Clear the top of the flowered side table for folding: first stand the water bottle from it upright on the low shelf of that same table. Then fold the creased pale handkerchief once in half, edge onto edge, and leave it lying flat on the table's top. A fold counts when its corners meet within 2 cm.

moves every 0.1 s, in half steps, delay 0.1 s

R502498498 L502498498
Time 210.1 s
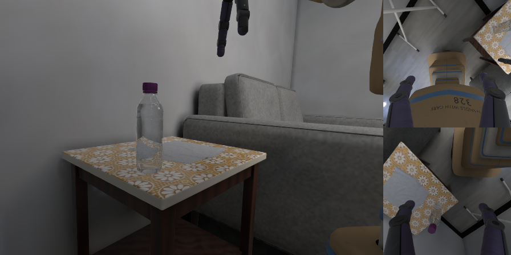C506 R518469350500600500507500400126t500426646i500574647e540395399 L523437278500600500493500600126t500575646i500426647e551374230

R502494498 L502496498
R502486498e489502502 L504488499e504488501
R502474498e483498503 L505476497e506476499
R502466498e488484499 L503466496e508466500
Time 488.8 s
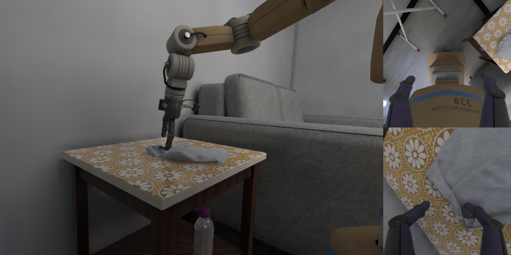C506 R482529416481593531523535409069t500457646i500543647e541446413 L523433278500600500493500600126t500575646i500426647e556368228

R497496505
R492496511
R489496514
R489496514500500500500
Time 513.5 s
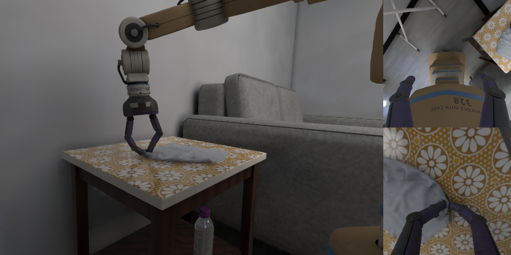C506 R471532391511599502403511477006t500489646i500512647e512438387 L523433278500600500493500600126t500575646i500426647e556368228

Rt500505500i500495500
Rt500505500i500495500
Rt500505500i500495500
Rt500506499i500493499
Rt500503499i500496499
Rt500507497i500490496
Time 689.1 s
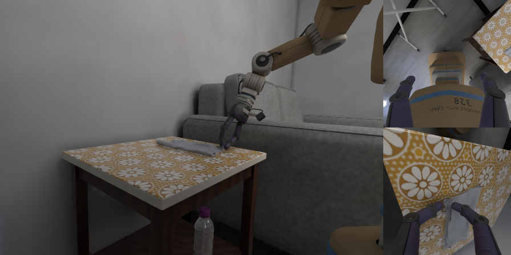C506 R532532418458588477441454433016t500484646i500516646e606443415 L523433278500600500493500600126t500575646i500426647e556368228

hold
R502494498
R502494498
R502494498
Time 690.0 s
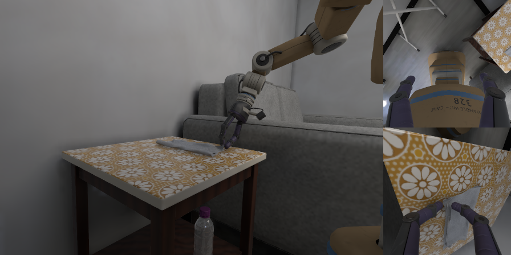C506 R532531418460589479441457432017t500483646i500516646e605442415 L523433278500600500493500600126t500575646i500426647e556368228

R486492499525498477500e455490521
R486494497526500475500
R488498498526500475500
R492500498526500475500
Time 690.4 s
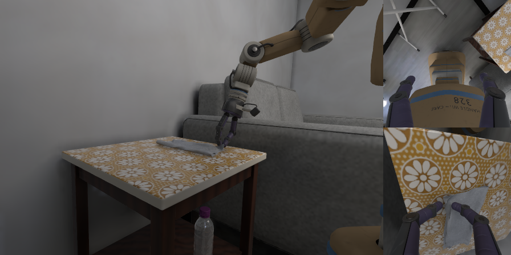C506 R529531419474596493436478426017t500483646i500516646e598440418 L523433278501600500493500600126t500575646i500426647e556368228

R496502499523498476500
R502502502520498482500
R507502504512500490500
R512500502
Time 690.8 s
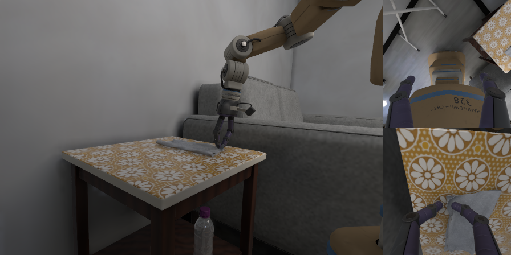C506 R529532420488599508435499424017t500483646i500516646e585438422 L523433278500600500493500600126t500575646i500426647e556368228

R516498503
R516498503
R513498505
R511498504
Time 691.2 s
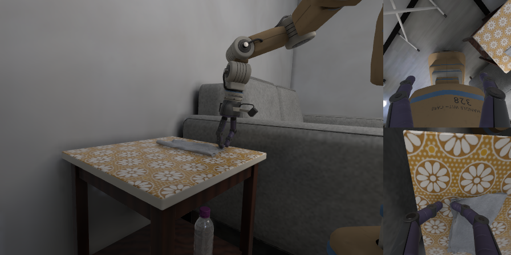C506 R532532421489599509435500424017t500483646i500516646e586437422 L523433278500600500493500600126t500575646i500426647e557368228

R508496502
R504496499
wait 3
R500498500
hold
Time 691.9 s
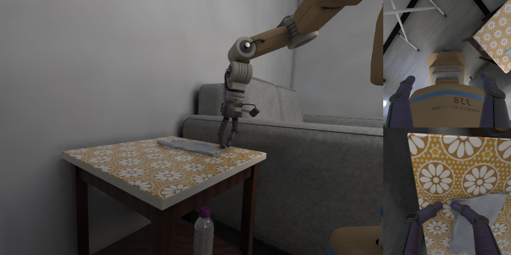C506 R533532421489599509435500424017t500483646i500516646e588437421 L523433278500600500493500600126t500575646i500426647e556368228

R500500498
hold
hold
R502498500
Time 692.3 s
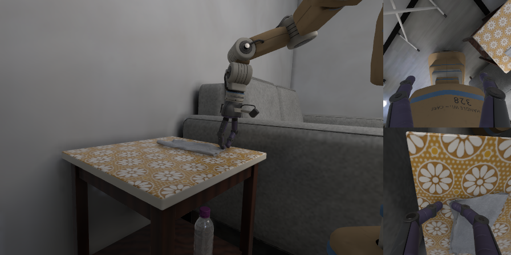C506 R533533421489599509435500424017t500483646i500516646e587437421 L523433278500600500493500600126t500575646i500426647e556368228

hold
hold
hold
R502486498t500491500i500509500
R502474498
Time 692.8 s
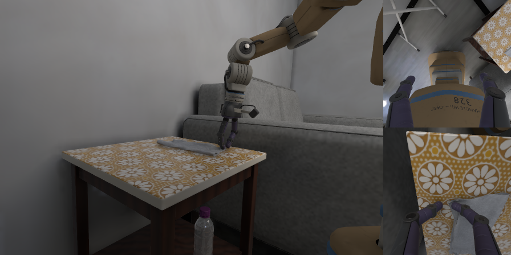C506 R533533421489599509435500424021t500481646i500518646e588437421 L523433278501600500493500600126t500575646i500426647e556368228

R498468502496502499500
R489468502494500499500
R481470504492500500500
R476474505489500502500
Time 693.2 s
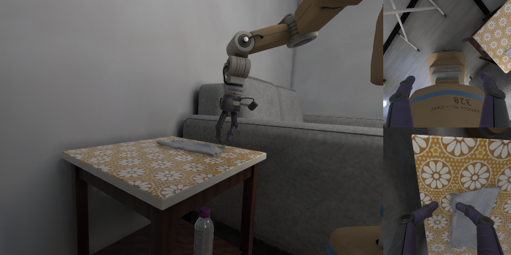C506 R531527422489599505435497424034t500474646i500525646e588437421 L523433278500600500493500600126t500575646i500426647e556368228

R474478505489500502500
R477480503492500500500
R487486501496500501500
R496492499
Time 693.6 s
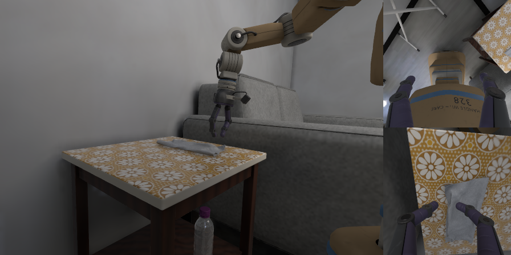C506 R526523423488599499435492425035t500474646i500525646e585436422 L523433278500600500493500600126t500575646i500426647e556368228

hold
hold
hold
R502496500e496490499
Re491478502 Le497502504
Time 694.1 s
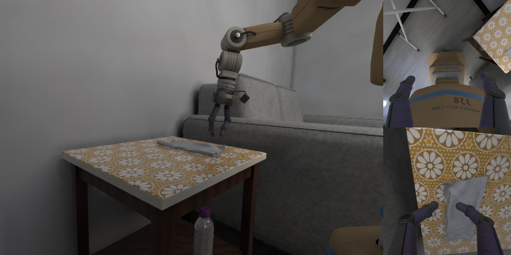C506 R526523423488599499435491425035t500474646i500525646e585436422 L523433278500600500493500600126t500575646i500426647e556368228

Re488472499
Re485468501
Re490470500
Re488472499
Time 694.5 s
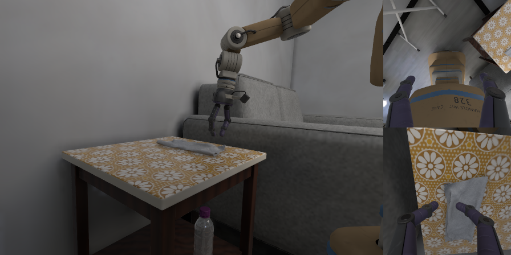C506 R526523423488599499435491425035t500474646i500525646e583429422 L523433278500600500493500600126t500575646i500426647e556368228

Re486474499
Re484472499
Re482472498
Re482472496
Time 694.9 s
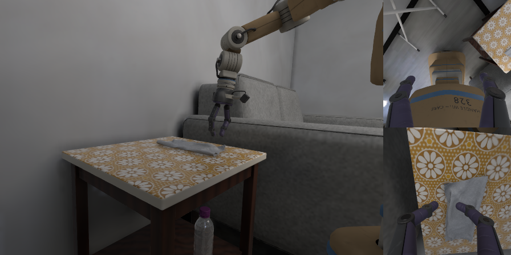C506 R526523423488599499435492425035t500474646i500525646e581425422 L523433278500600500493500600126t500575646i500426647e556368228

R502496498e480472496
Re480474496
Re478472495
Re475474495
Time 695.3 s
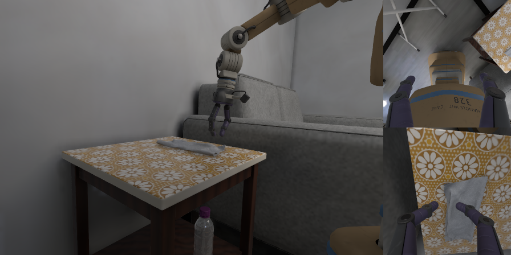C506 R526523423488599499435492425035t500474646i500525646e577418421 L523433278500600500493500600126t500575646i500426647e557368228

Re473472492
Re469472491
Re468472489
Re464472488
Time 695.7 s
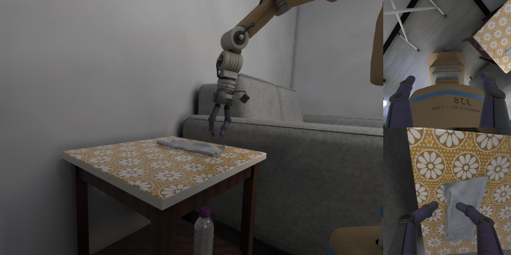C506 R526523423488599499435492425035t500474646i500525646e572412419 L523433278500600500493500600126t500575646i500426647e556368228

Re460472486
Re455470482
Re453476482
Rt500502500i500498500e453482482
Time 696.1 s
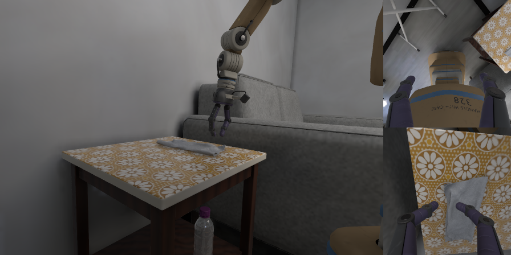C506 R526523423488599499435492425035t500474646i500525646e561404415 L523433278500600500493500600126t500575646i500426647e556368228

R492496507500508500500t500505500i500496500e460492486
R480496516503520496500t500505500i500496500
R470494524505530495500t500505500i500496500
R463494529507534495500t500501500i500499500
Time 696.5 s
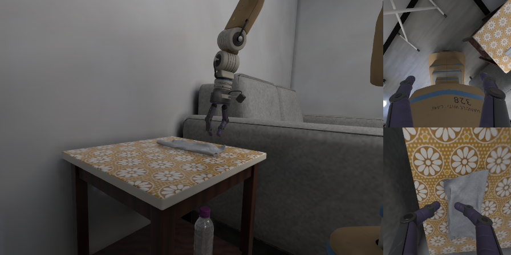C506 R523523425490599501428494431026t500479646i500522646e556402413 L523433278500600500493500600126t500575646i500426647e556368228

R462494533507536495500t500504499i500494499
R462494533508536493500t500501500i500499500
R462492533508536493500t500504499i500495499
R460492533508536493500t500500501i500500501
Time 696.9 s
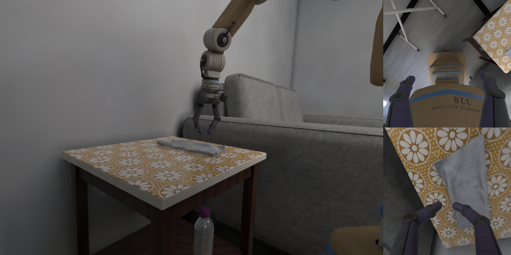C506 R515523432496600508412500452020t500482646i500518646e551406413 L523433278500600500493500600126t500575646i500426647e557368228

R460494533507536495500
R462498535507536495500
R463500539505536495500t500499500
R462504543504536493500
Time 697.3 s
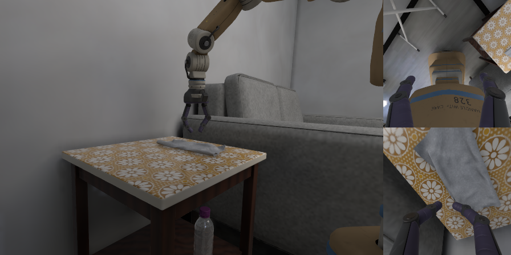C506 R506523441504599513402506480020t500482646i500518647e539414411 L523433278500600500493500600126t500575646i500426647e557368228

R464508546504534493500
R466508546503534495500
R472506537503528496500
R475506530504522499500e461548471
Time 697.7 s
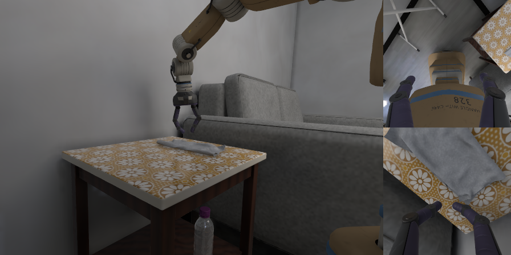C506 R499525450511599512401511502021t500481646i500518647e530423406 L523433278500600500493500600126t500575646i500426647e557368228

R486502518504512499500e474526478
Re488510489
R502494500500502500500
hold
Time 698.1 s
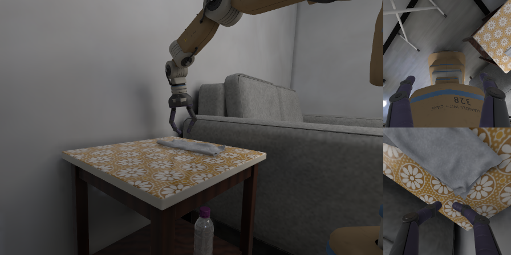C506 R497526453514598513401513510021t500481646i500518647e524429402 L523433278500600500493500600126t500575646i500426647e556368228

hold
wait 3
R507496497
hold
hold
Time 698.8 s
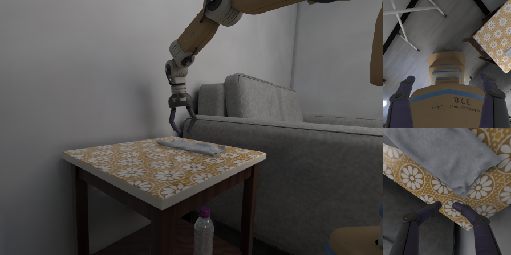C506 R497526453514598512401513510021t500481646i500518647e524429402 L523433278501600500493500600126t500575646i500426647e557368228

hold
R503500496508490502500
R503508495514480503500
R504510493518474504500
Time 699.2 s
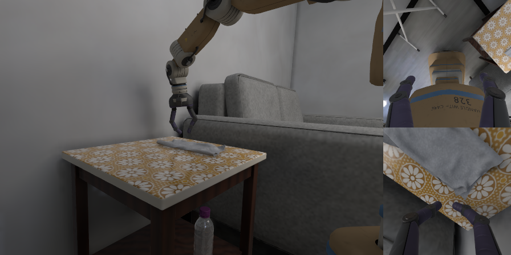C506 R497526453513598514401512508021t500481646i500518647e524428402 L523433278500600500493500600126t500575646i500426647e556368228

R505510495518476504500e490484488
R505510495516478503500e487490485
R503512495514482501500e486500487
R503512495508488500500e491508494
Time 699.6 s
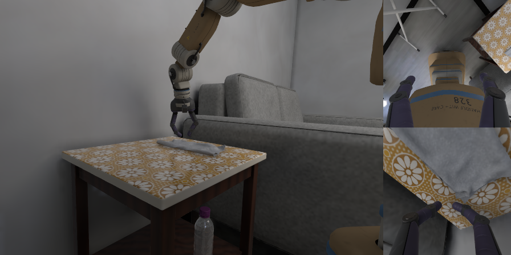C506 R497529452507596528401510492021t500481646i500518647e522423400 L523433278500600500493500600126t500575646i500426647e556368228

R503510496504496501500e495514497
R502506498
hold
hold
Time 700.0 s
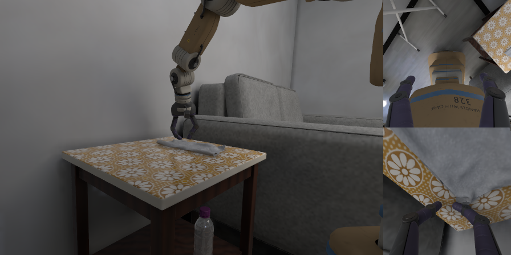C506 R497532452506595532401510488021t500481646i500518647e521424399 L523433278501600500493500600126t500575646i500426647e557368228

hold
R503496496
R503498496
R503500496
hold
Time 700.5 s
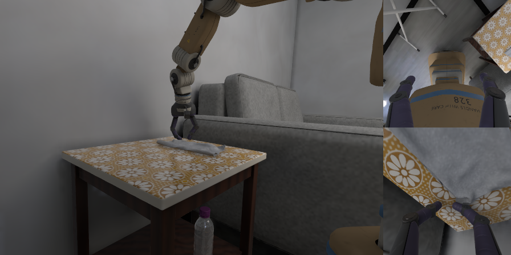C506 R497533452506595532401510488021t500481646i500518647e521424399 L523433278500600500493500600126t500575646i500426647e557368228

R502498498
hold
R502498498
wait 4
R504498499
hold
hold
R502498500
R499498504
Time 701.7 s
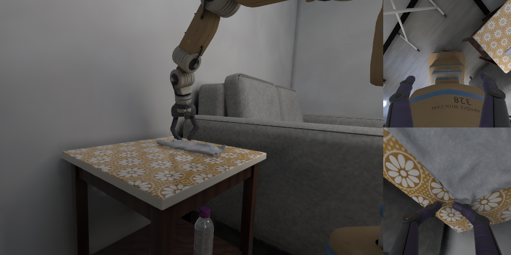C506 R497533452505595532401510488020t500481646i500518647e521425399 L523433278500600500493500600126t500575646i500426647e557368228

R497498505
R497496505i500501500
R497496505
R497496505i500502500
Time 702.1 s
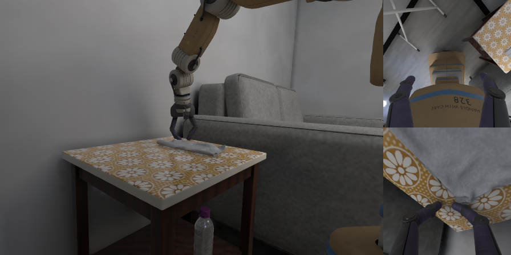C506 R497533453506595532401510488019t500481646i500517646e521426399 L523433278500600500493500600126t500575646i500426647e557368229

R495496503
R495496505
R495496505i500502501
R497496505
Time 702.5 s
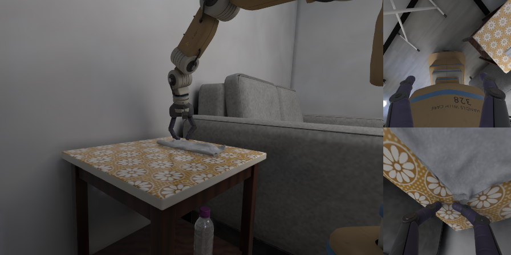C506 R495533455506595532401510488020t500481646i500518646e521428399 L523433278500600500493500600126t500575646i500426647e557368228

hold
hold
R500496500
Ri500502501
hold
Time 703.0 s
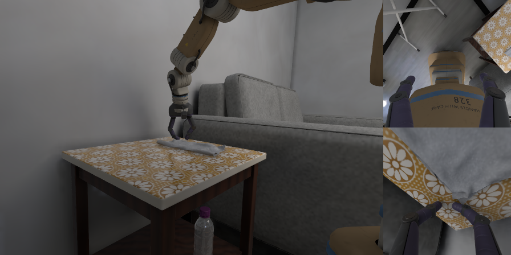C506 R495533455506595532401510488020t500481646i500518646e521428399 L523433278500600500493500600126t500575646i500426647e557368228

R501488496
R498476491
R492470480i500500501
R484474468i500499500
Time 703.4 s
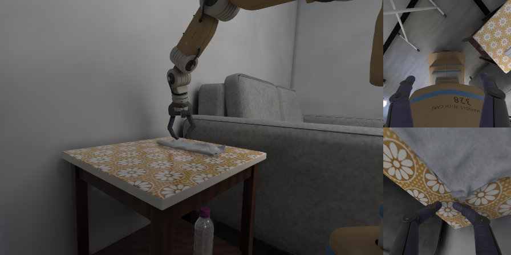C506 R494531454506595532401510488021t500481646i500519647e521425398 L523433278501600500493500600126t500575646i500426647e557368228

R480486461
R476496456i500499499e488502487
R482506459e495512495
R491516474
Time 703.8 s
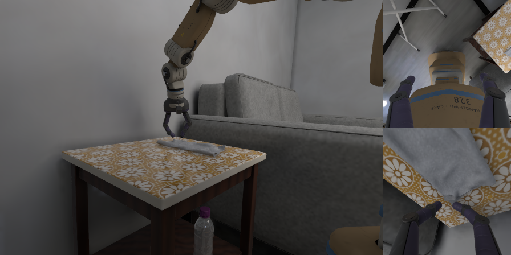C506 R490529447506595532401510488021t500481646i500518647e519423396 L523433278501600500493500600126t500575646i500426647e557368228

R499518487
hold
hold
hold
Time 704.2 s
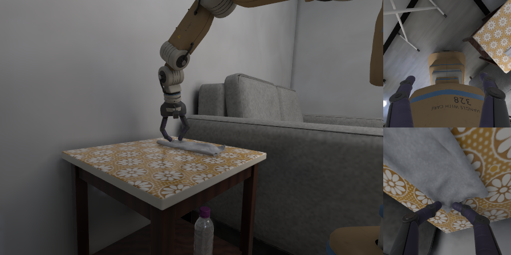C506 R488532444506595532401510488020t500481646i500518646e518425396 L523433278500600500493500600126t500575646i500426647e557368228

R506496501
R509496506
R511496506
R511496506
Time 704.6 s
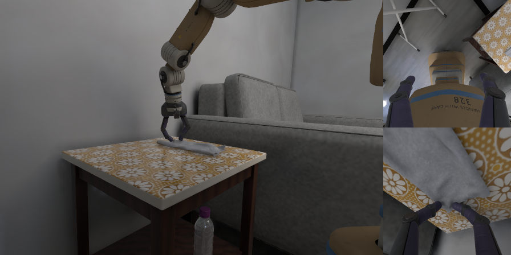C506 R490532445506595532401510488020t500481646i500518646e519425397 L523433278500600500493500600126t500575646i500426647e557368228

R511496506
R511496508
R511496508
R511494506500500500500
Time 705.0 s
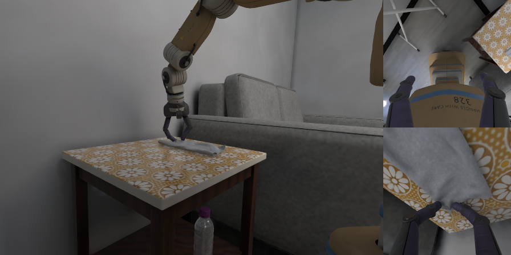C506 R492532447506595532401510488020t500481646i500518646e520425398 L523433278500600500493500600126t500575646i500426647e557368228

R511494506
R511496506
R509496506
R509496504
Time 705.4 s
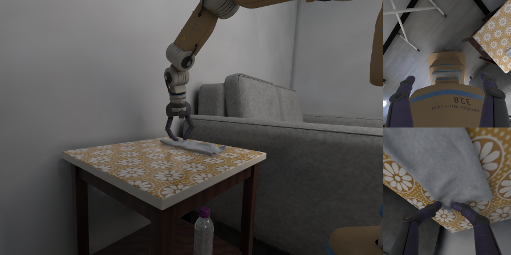C506 R493532448506595532401510488020t500481646i500518646e521425399 L523433278500600500493500600126t500575646i500426647e557368228

hold
R504496501
hold
hold
R504486499
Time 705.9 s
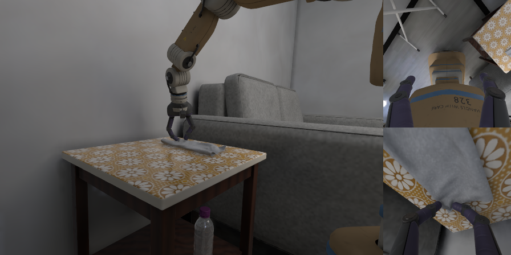C506 R494532449506595532401510488020t500481646i500518646e522425399 L523433278500600500493500600126t500575646i500426647e557368228

R506474499
R511470508
R515472517
R519478524500500498500
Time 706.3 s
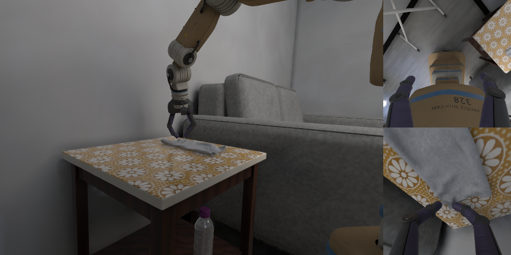C506 R495528450506595532401510488020t500481646i500518646e524421401 L523433278500600500493500600126t500575646i500426647e557368228

R521480527
R519482526500500500500
R517484524
R511490515
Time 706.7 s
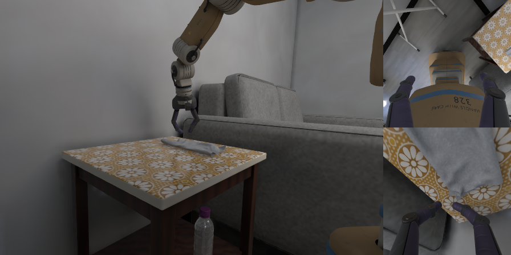C506 R499525455506595532401511488020t500481646i500518646e526420403 L523433278501600500493500600126t500575646i500426647e557368228

hold
hold
hold
R505502495
R508510491
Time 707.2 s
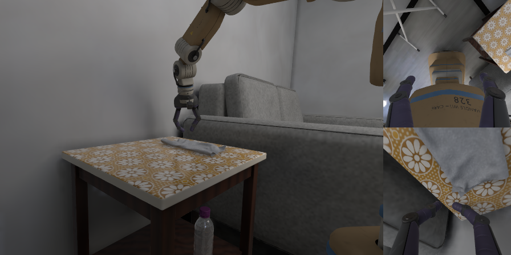C506 R500525457506595532401511488020t500481646i500518646e527420403 L523433278501600500493500600126t500575646i500426647e557368228

R510514490
R510514490
R508514489
R506514489
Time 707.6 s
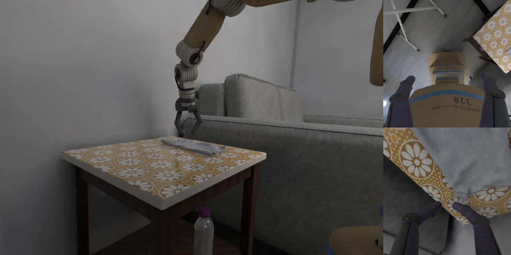C506 R501528456506595532401511488020t500481646i500518646e527421404 L523433278500600500493500600126t500575646i500426647e557368228

R506514493
R505512497
R502506498
hold
